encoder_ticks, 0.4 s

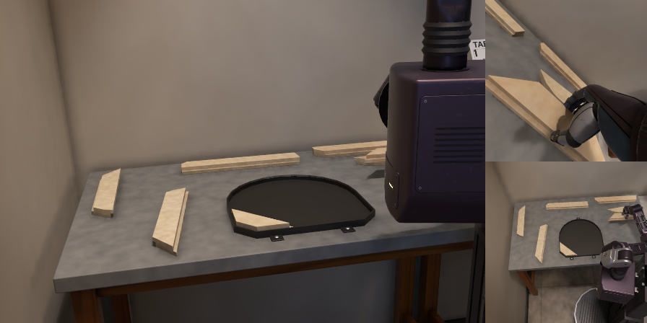R joints -59 23 92 101 54 -73 14, -27 -633 74, 0 1 -100, 26 -97 -1, 43, tips 13 12 105, 17 68 105, 4 68 105, -11 68 102, -23 63 92. Torso joints 653. Base. Camera 253 804 527, 12 -94 -32, -99 -11 -5
1381,2311,3092,3199,2667,1219,2208,43,13,12,105,17,68,105,4,68,105,-11,68,102,-23,63,92,653,0,0,2048

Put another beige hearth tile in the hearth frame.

1378,2300,3086,3233,2704,1221,2167,28,14,49,92,17,46,101,4,56,102,-11,63,101,-23,63,92,654,0,0,2048
